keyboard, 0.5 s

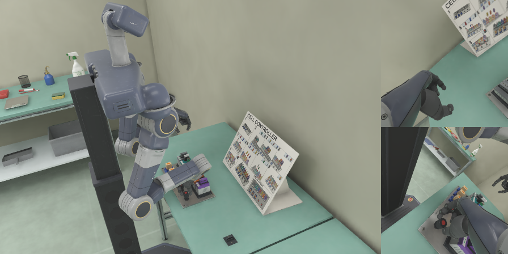R -110 941 1092, 0 100 0, -60 0 80, 1, tips 1 35 125, 30 58 125, 7 45 69, -10 41 62, -22 40 56. L -120 842 1491, 0 100 0, -95 0 -30, 24, tips 15 -19 124, 15 -73 125, 7 -43 74, -10 -40 66, -21 -39 59. Base. Camera 986, -5 49 87, 100 9 0

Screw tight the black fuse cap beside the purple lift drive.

R> x1 thumb 6 1 -1 index -5 -1 -1
